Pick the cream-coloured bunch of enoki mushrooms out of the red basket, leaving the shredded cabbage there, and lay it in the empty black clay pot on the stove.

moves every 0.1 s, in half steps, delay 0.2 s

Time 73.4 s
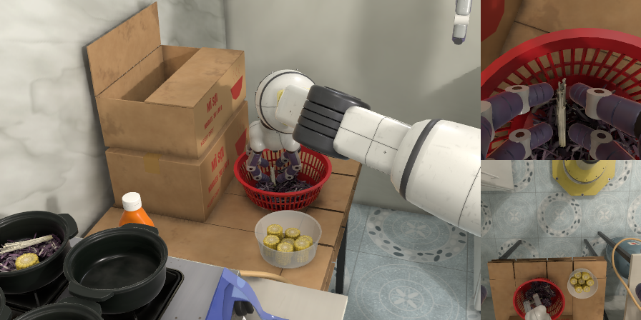C532 R619598546500600500467500406202t529383735i529616735m471616735r471384735e719540601 L514742627497593536600503501019t530523734i529478735m471477735r471523735e536626486

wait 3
Lr500501500
hold
hold
L500502500502500501500
L501502502504502501500
L501502504506502502500
L500502506506500500500r500501501
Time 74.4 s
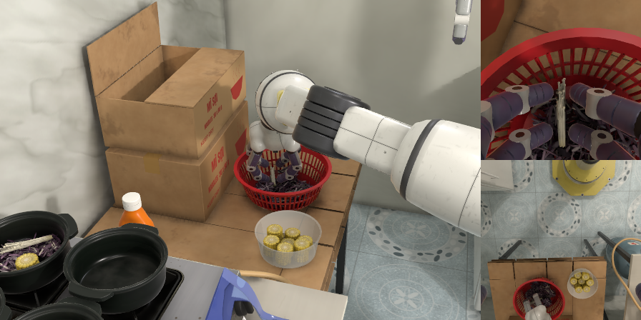C532 R619598546500600500467500406202t529383735i529616735m471616735r471384735e719540601 L514742627497593537600503500019t530523735i529478735m471477735r471523734e536626486

L502502507506500500500r500501501
L502502507506500502500r500501501
L501500504506500502500
L499500504506500502500r500502501
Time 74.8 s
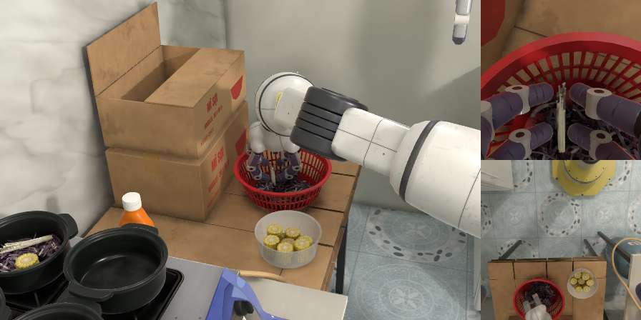C532 R619598545500600500467500406202t529383735i529616735m471616735r471384735e719540602 L514742628497592540600503500019t530523735i529478735m471477735r471522734e535626485

L499500504r500502501
hold
L501500502502500501500r500500499
hold
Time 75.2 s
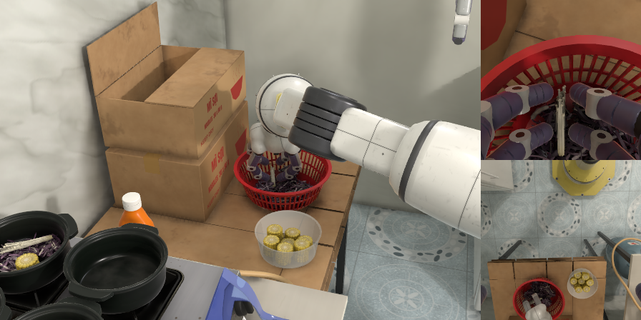C532 R619598545500600500467500406202t529383735i529616735m471616735r471384735e719540602 L514742629496590543600504500019t530523735i529478735m471477735r471524735e534625484

L500500500r500499500
Lt500495500i500505500m500505500r500496500
Lr500495500
Lt500495500i500505500m500506500r500495500
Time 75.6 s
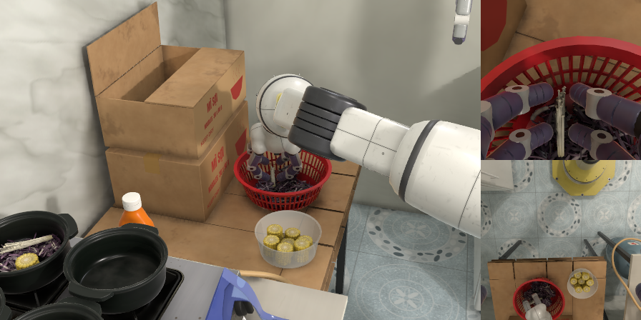C532 R619598545500600500467500406202t529383735i529616735m471616735r471384735e719540601 L514742629496590543600505500019t530523735i529478735m471477735r471523735e534625483

Lt500495500i500505500m500501500r500499500
Lt500495500i500505500r500500499
Lt500495500i500505500r500500499
Lt500495500i500505500
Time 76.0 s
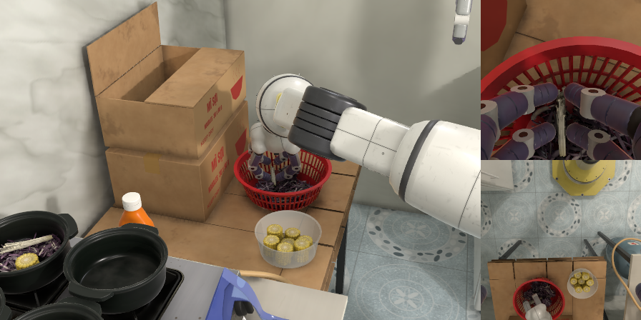C532 R619598545500600500467500406202t529383735i529616735m471616735r471384735e719540601 L514742629496590543600505500005t530515735i529484735m471481735r471520735e534625483

Lt500499499i500502498m500504498r500497499
Lt500498498i500506497m500509497r500492498
Lt500500499i500503498m500505498r500495499
Li500502499
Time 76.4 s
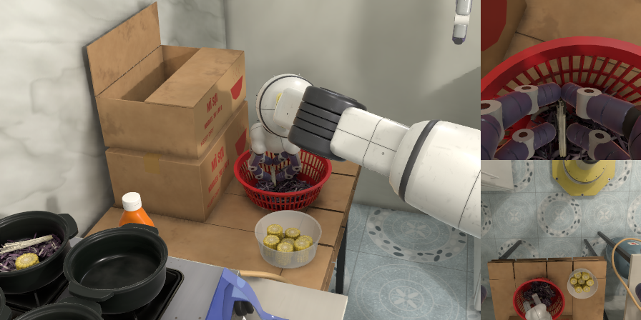C532 R619598545500600500467500406202t529383735i529616735m471616735r471384735e719540601 L514742629496590543600505500000t530511734i529488734m471482734r471520734e534625483

hold
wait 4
L498498499
hold
hold
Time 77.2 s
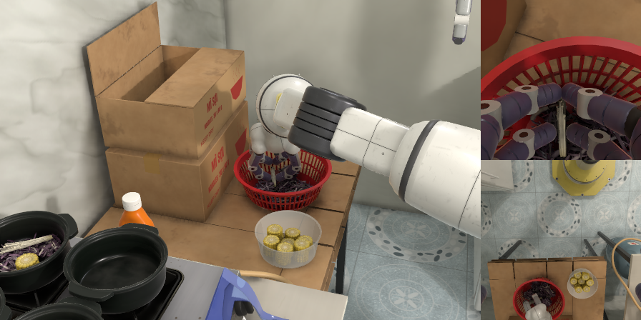C532 R619598545500600500467500406202t529383735i529616735m471616735r471384735e719540601 L514742629496590543600505500000t530512734i529489734m471482734r471520735e533625483

hold
L500496500
L500492500
L501486498
L502484499
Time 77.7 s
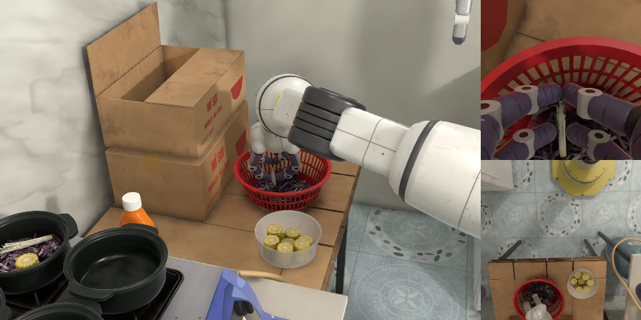C532 R619598546500600500467500406202t529383735i529616735m471616735r471384735e719540601 L514742629496590543600505500000t530512734i529489734m471482734r471520735e533625483

L502482499
L500480500
L500478500
L501478498
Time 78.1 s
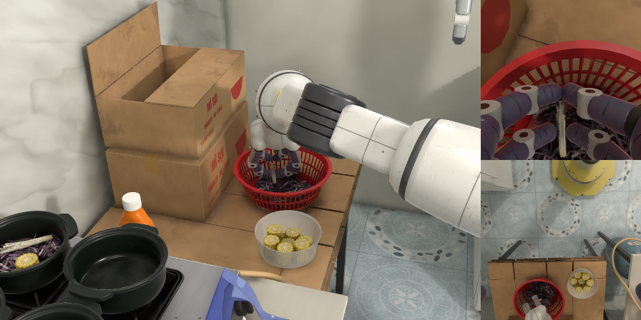C532 R619598545500600500467500406202t529383735i529616735m471616735r471384735e719540602 L514738629496590543600505500000t530512734i529489734m471482734r471520735e533623482

L501478496
L499478498
L499480498
L501484498
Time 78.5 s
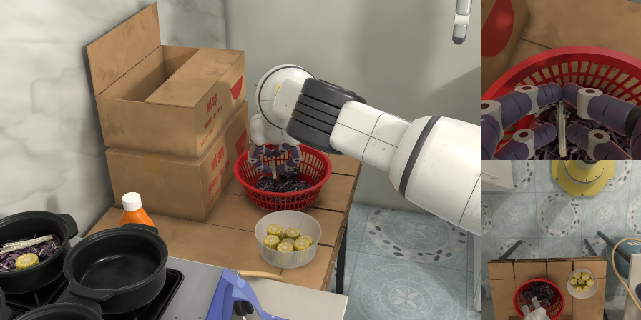C532 R619598546500600500467500406202t529383735i529616735m471616735r471384735e719540602 L514734628496590544600505500000t530512734i529489734m471482734r471520735e533620481

L500486500
L500488500
L500492500
hold
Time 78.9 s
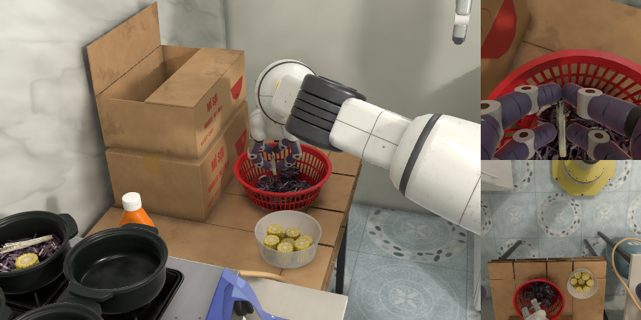C532 R619598545500600500467500406202t529383735i529616735m471616735r471384735e719540602 L514730628496590543600505500000t530512734i529489734m471482734r471520735e532618480

hold
hold
L501488496
L503476490
L502458486
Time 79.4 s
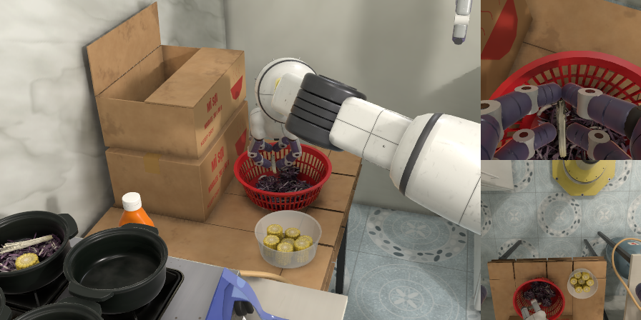C532 R619598546500600500467500406202t529383735i529616735m471616735r471384735e719540601 L514729628496590543600505500000t530512734i529489734m471482734r471520735e532617480

L503448482e493462479
L502434478e492452475
L502422471499502498500e491448471
L501414467
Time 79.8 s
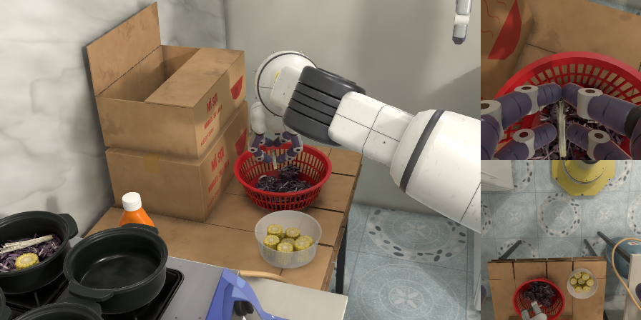C532 R619598545500600500467500406202t529383735i529616735m471616735r471384735e719540602 L515722625495590544600505500000t530512734i529489734m471482734r471520735e531612477

L500410463497500497500
L496404455
L493406448
L489408441
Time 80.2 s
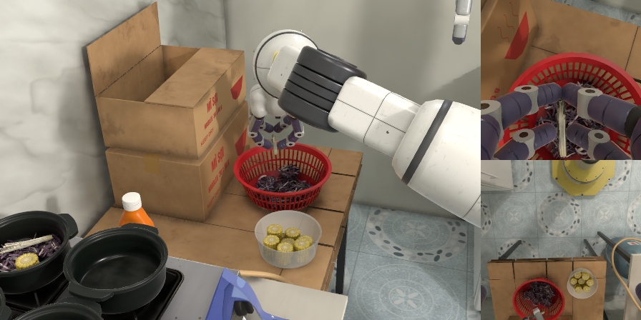C532 R619598546500600500467500406202t529383735i529616735m471616735r471384735e719540602 L515705619496590544600505500000t530512734i529489734m471482734r471520735e529599468

L488418439497502497500e490454439
L485420434
L484422429
L479422424497500497500
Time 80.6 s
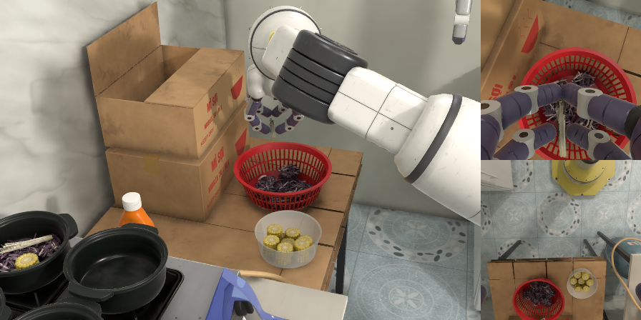C532 R619598546500600500467500406202t529383735i529616735m471616735r471384735e719540602 L513686607495590544600505500000t530512734i529489734m471482734r471520735e526588455

L476430421
L473436418495500496500e489474426
L471442415e491478427
L469444415e491482425
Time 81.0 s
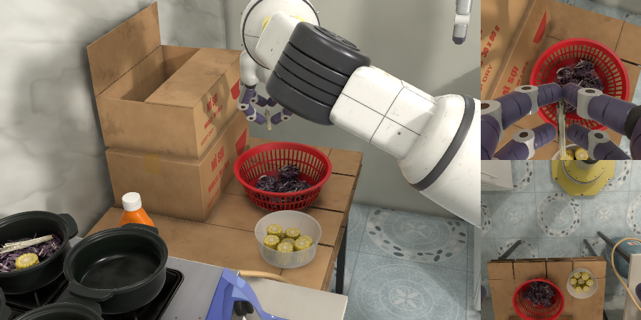C532 R619598545500600500467500406202t529383735i529616735m471616735r471384735e719540602 L509670592496590543600504500000t530512734i529489734m471482734r471520735e523581439

L470448413e492488423
L468452412497500497500e494490424
L467460410e493496426
L463466409e493502426
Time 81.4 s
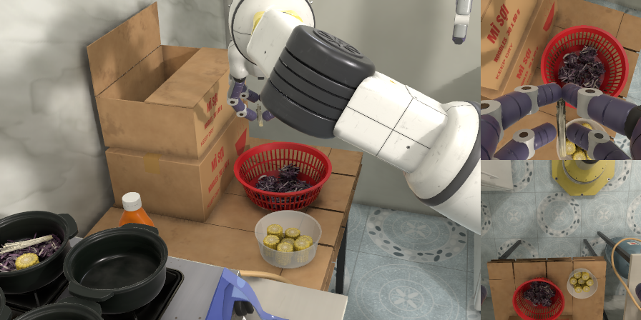C532 R619598545500600500467500406202t529383735i529616735m471616735r471384735e719540602 L503659575496590543600504500000t530512734i529489734m471482734r471520735e521577422

L459470408e495504428
L459472408495500496500e497508429
L459474408e498510431
L457480405e499514429
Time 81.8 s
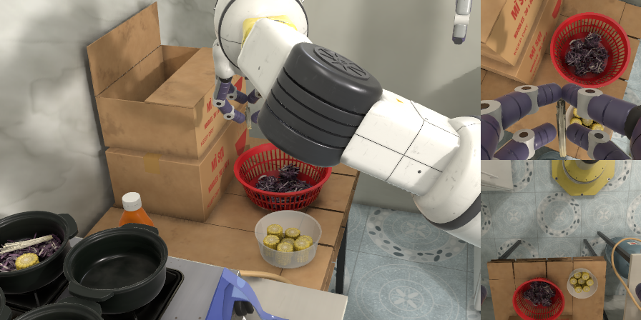C532 R619598546500600500467500406202t529383735i529616735m471616735r471384735e719540602 L495651556497590542600503500000t530512734i529489734m471482734r471520735e519577404

L456486405e499518429
L454488404e500520432
L454492402497500497500e502522432
L455496407e502524438
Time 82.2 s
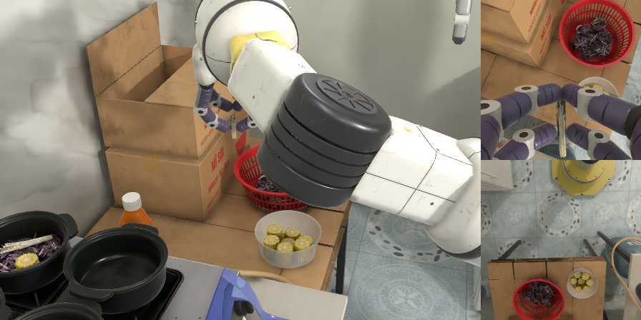C532 R619598545500600500467500406202t529383735i529616735m471616735r471384735e719540602 L487646537498591542600503500000t530512734i529489734m471482734r471520735e519580388

L452500410e503524445
L448502411496500499500e504524447
L446504410
L442510409
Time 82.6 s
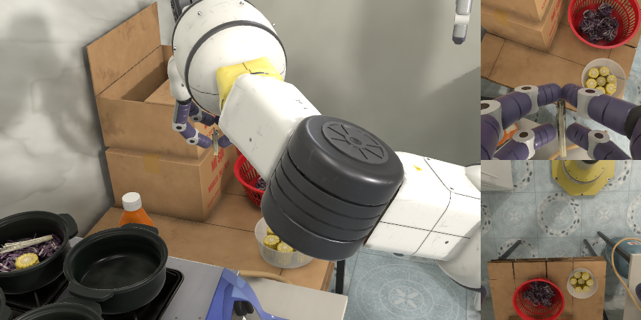C532 R619598546500600500467500406202t529383735i529616735m471616735r471384735e719540602 L477645517499591542600502500000t530512734i529489734m471482734r471520735e519585373

L439514411496500499500
L437518412e504524464
L437518412e505520466
L438518415496498499500e507520469
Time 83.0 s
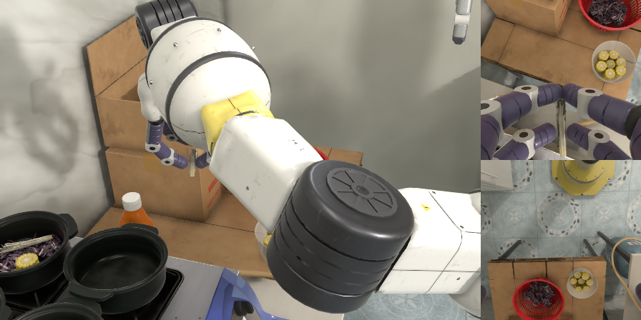C532 R619598545500600500467500406202t529383735i529616735m471616735r471384735e719540602 L466646499499591541600501499000t530512734i529489734m471482734r471520735e519593362

L438518417
L435520418
L437522420e494538484
L439522421e496534484
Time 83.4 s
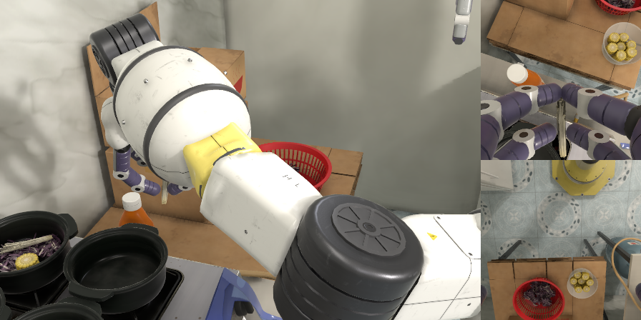C532 R619598546500600500467500406202t529383735i529616735m471616735r471384735e719540602 L453650482500591540600500499000t530512734i529489734m471482734r471520735e521598355

L445524429496498501500
L451520437
L462516450
L471512463
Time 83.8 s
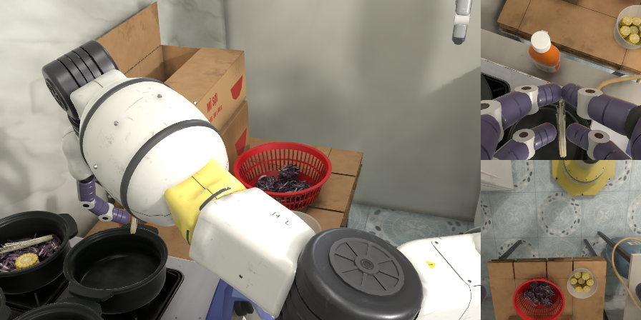C532 R619598545500600500467500406202t529383735i529616735m471616735r471384735e719540602 L440654466501592540600499499000t530512734i529489734m471482734r471520735e520605351

L480510476
L489504487
hold
hold
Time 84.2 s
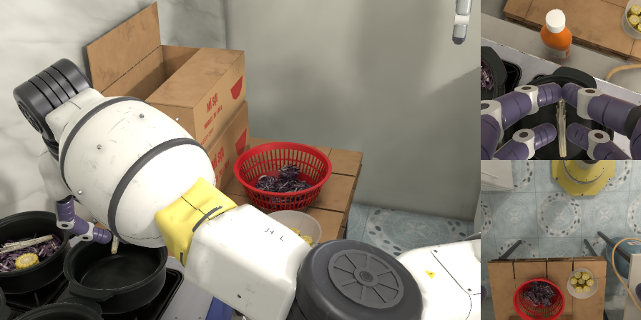C532 R619598545500600500467500406202t529383735i529616735m471616735r471384735e719540601 L434657458501592539600499500000t530512734i529489734m471482734r471520735e520607350

hold
hold
L500506500
L501512498
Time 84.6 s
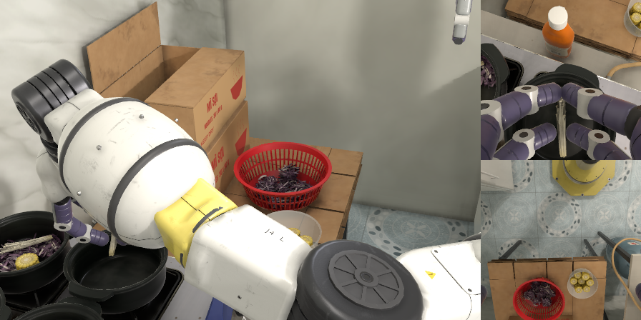C532 R619598546500600500467500406202t529383735i529616735m471616735r471384735e719540601 L433657457500592539600500500000t530512734i529489734m471482734r471520735e520607350

L501520498
L501526498
L501532498e502506492
L501536498
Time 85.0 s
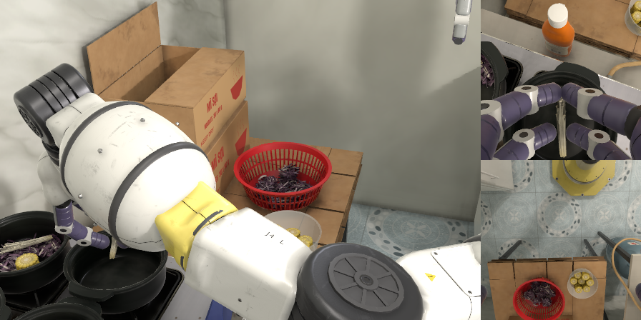C532 R619598546500600500467500406202t529383735i529616735m471616735r471384735e719540601 L434659457500592538600500500000t530512734i529489734m471482734r471520735e520608349

L501540496
L501540496
L501534496
L502528499
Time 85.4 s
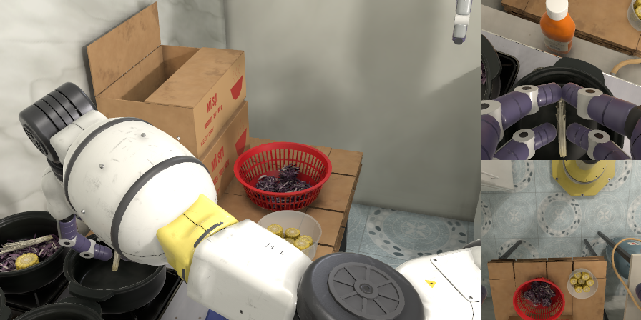C532 R619598546500600500467500406202t529383735i529616735m471616735r471384735e719540601 L434667456500592538600500500000t530512734i529489734m471482734r471520735e521610347

L502518499
L500514500
hold
L500504500
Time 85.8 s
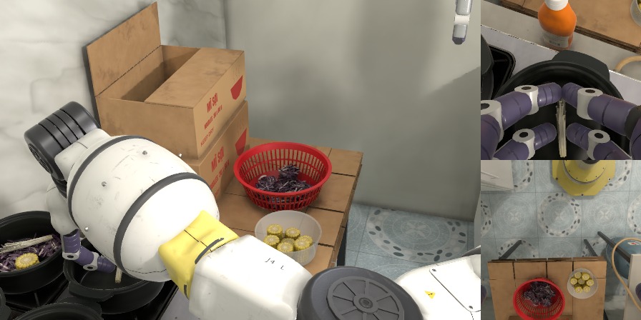C532 R619598545500600500467500406202t529383735i529616735m471616735r471384735e719540601 L434673456500592538600500500000t530512734i529489734m471482734r471520735e521613346

hold
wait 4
L500502500
L500504500
L500508500
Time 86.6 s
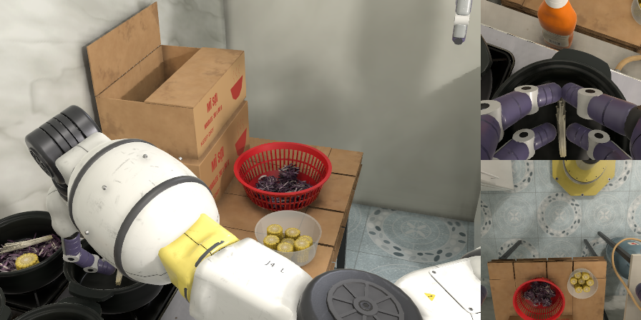C532 R619598546500600500467500406202t529383735i529616735m471616735r471384735e719540601 L434674456500592539600500500000t530512734i529489734m471482734r471520735e521613346

L499508498
L499510498
L498508499
L500508500
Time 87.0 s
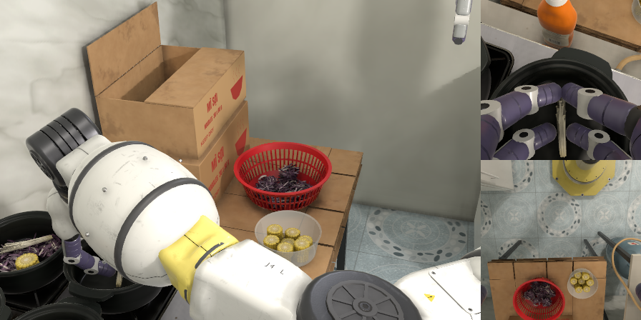C532 R619598546500600500467500406202t529383735i529616735m471616735r471384735e719540601 L434675456500592539600500500000t530512734i529489734m471482734r471520735e521614345

L500508500
L500510500
L499510502
L499510502
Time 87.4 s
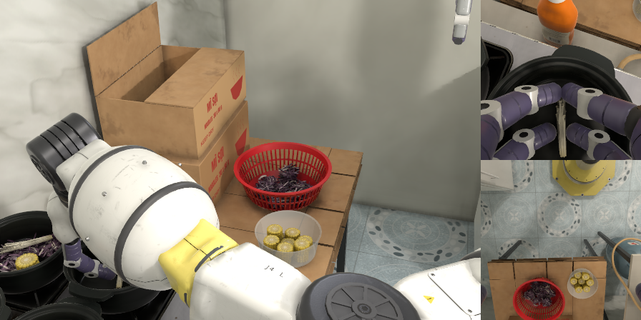C532 R619598546500600500467500406202t529383735i529616735m471616735r471384735e719540601 L434677456500592539600500500000t530512734i529489734m471482734r471520735e521614345

L500508500
L501508498
L500506500
L500504500
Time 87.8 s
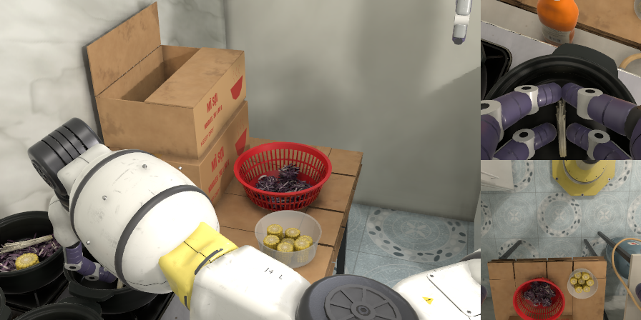C532 R619598546500600500467500406202t529383735i529616735m471616735r471384735e719540601 L434679456500592539600500500000t530512734i529489734m471482734r471520735e521615345

L500500500
hold
hold
hold
hold
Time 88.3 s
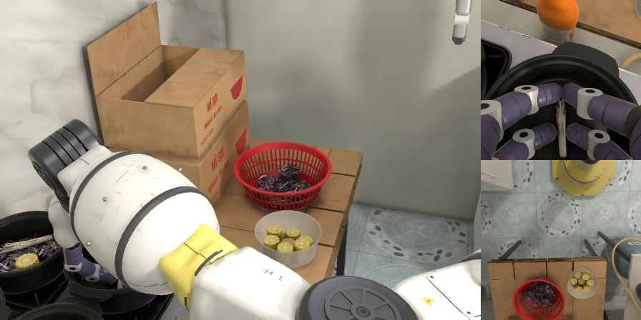C532 R619598546500600500467500406202t529383735i529616735m471616735r471384735e719540601 L434679456500592539600500500000t530512734i529489734m471482734r471520735e521615345

hold
Li500501500r500496499
Lt500504500i500496500m500500499r500499499
Lt500510500i500490500m500496500r500502499
Lt500511501i500488501m500494501r500504500
Lm500495501
Lm500496500
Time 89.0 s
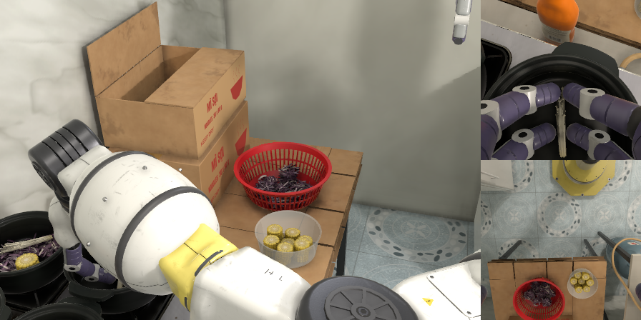C532 R619598546500600500467500406202t529383735i529616735m471616735r471384735e719540601 L434679456500592539600500500006t530517734i529485734m471480734r471521734e521615345

Li500499500m500497500
Lm500497500
hold
hold
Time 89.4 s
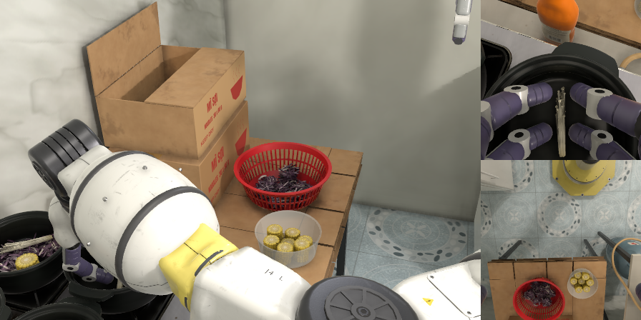C532 R619598545500600500467500406202t529383735i529616735m471616735r471384735e719540601 L434679456500592539600500500022t530524735i529476735m471476734r471524735e521615345

L500496500m500500501
L500490500
L502482501m500501500
L501478502m500502500
L499472502
L500466500m500501500
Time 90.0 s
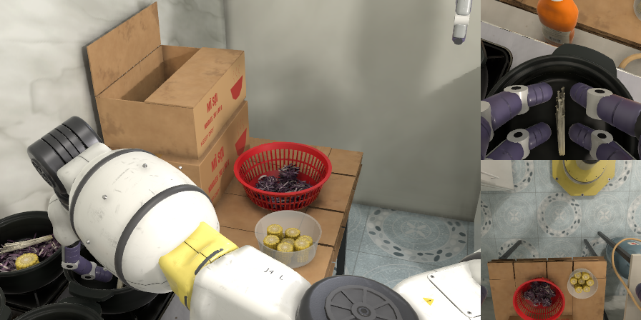C532 R619598546500600500467500406202t529383735i529616735m471616735r471384735e719540601 L434677456500592539600500500022t530524735i529476735m471475735r471524735e521615345

L500460500
L499458502
L499458502
L502460501
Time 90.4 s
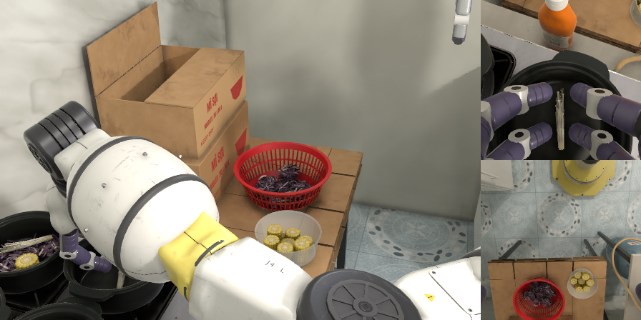C532 R619598545500600500467500406202t529383735i529616735m471616735r471384735e719540601 L434671456500592539600500500022t530524735i529476735m471476735r471524735e521613346

L500460500
L498458499e499478512
L498458499e499476512
L501456498
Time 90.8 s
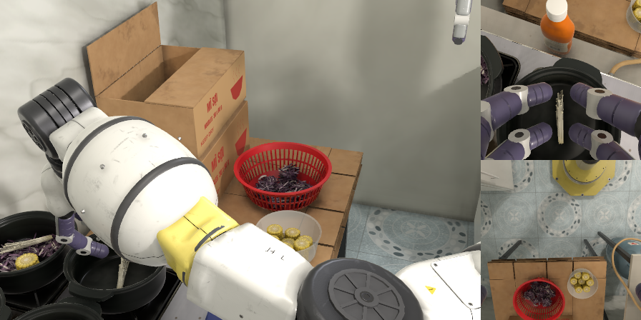C532 R619598545500600500467500406202t529383735i529616735m471616735r471384735e719540601 L434662456500592539600500500022t530524735i529476735m471476735r471524735e521611347

L501458498
L500458500
L499458502
L499458502
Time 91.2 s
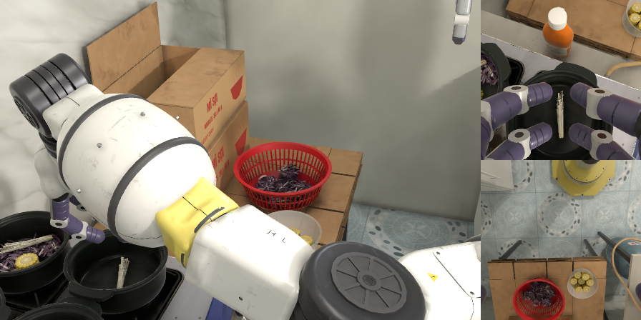C532 R619598545500600500467500406202t529383735i529616735m471616735r471384735e719540601 L434653455500592539600500500022t530524735i529476735m471476735r471524735e521607349

L499458502
L499460502
L499458502
L500458500e500474515
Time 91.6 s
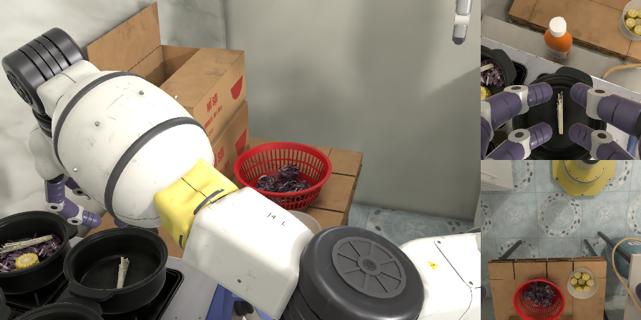C532 R619598545500600500467500406202t529383735i529616735m471616735r471384735e719540601 L434645456500592539600500500022t530524735i529476735m471476735r471524735e520604352

L500460500
L500462500
L500470500
L500474500
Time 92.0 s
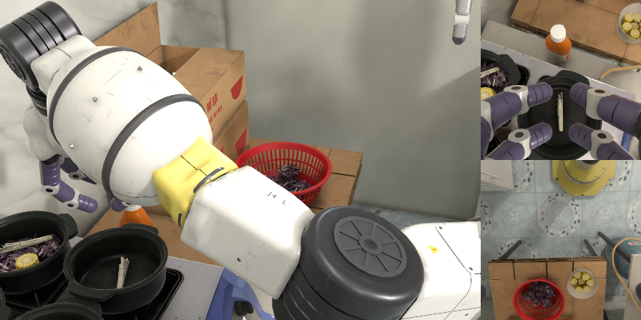C532 R619598545500600500467500406202t529383735i529616735m471616735r471384735e719540601 L434636456500592539600500500022t530524735i529476735m471476735r471524735e520599354

L500480500
L499486502
L499494502
hold
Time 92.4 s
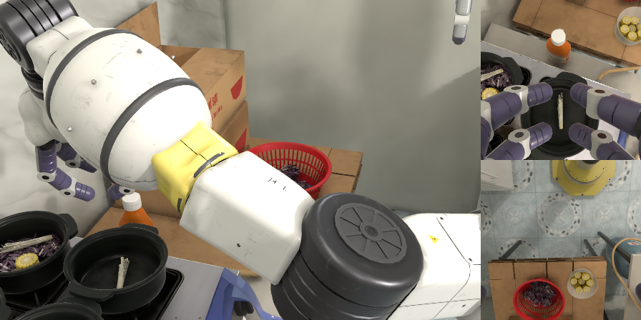C532 R619598545500600500467500406202t529383735i529616735m471616735r471384735e719540601 L434630456500592539600500500022t530524735i529476735m471476735r471524735e520597356

hold
L504500499t500505500i500494500m500495500r500505500
L510498501t500517500i500482500m500483500r500517500
L514496502t500527500i500472500m500472500r500528500
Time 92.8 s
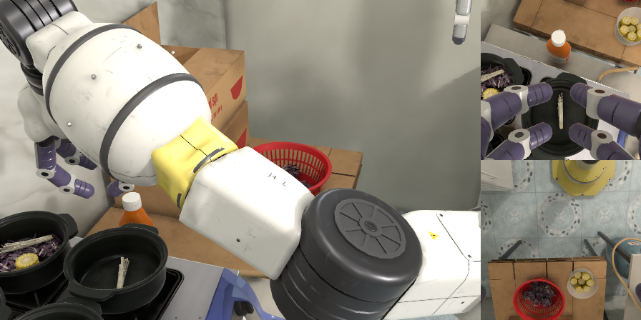C532 R619598546500600500467500406202t529383735i529616735m471616735r471384735e719540601 L434629456500592539600500500022t530524735i529476735m471476735r471524735e520596357

L520494503t500531500i500466500m500465500r500535500
L524494502t500535500i500464500m500463500r500537500
L528496504t500536499i500463499m500463499r500537499
L531496502t500538499i500463499m500464499r500537499
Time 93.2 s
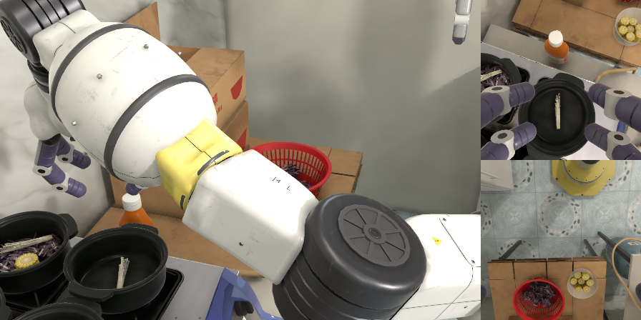C532 R619598546500600500467500406202t529383735i529616735m471616735r471384735e719540602 L436629456500592539600500500079t530553735i529448735m471448735r471552735e521597355

L534494503t500535500i500466500m500470500r500534500
L536492504t500525500i500472499m500477500r500528499e509500484
L536492504i500484499m500482499
L537494502t500505500i500493500r500506500
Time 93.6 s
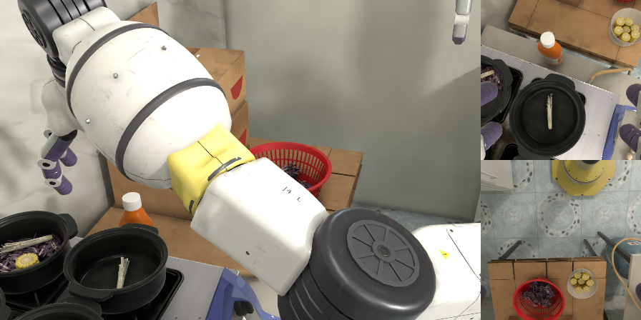C532 R619598546500600500467500406202t529383735i529616735m471616735r471384735e719540602 L443628457499592538600501501178t530603735i529400735m471401735r471601735e522599351

L537494502t500503500
L536494504
L538492506t500500499i500501500
L538494506t500499500
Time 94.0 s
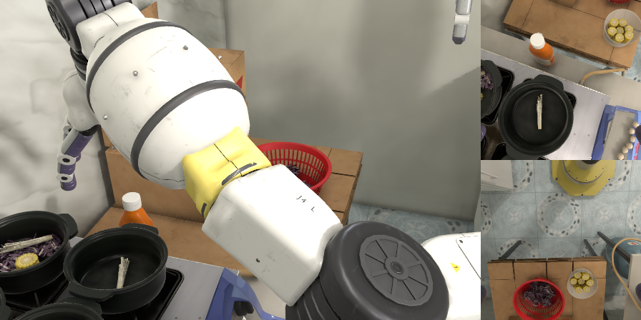C532 R619598546500600500467500406202t529383735i529616735m471616735r471384735e719540602 L450626457499592538600501501202t530617735i529382734m471383734r471617734e524600347

L536494504
L536494504
L536492504
L536492504
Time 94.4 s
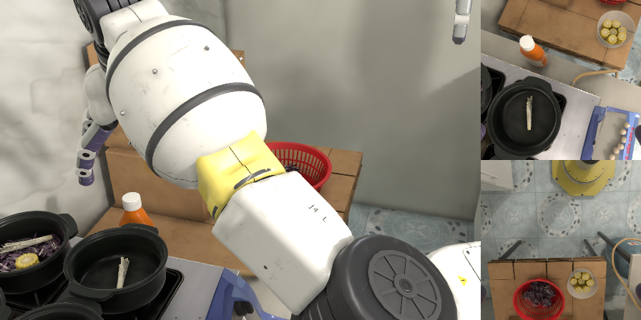C532 R619598546500600500467500406202t529383735i529616735m471616735r471384735e719540601 L458625458499592538600501501202t530617735i529384734m471383734r471617735e525601344

L536492504e507496489
L536492504
L536492506
L534494505
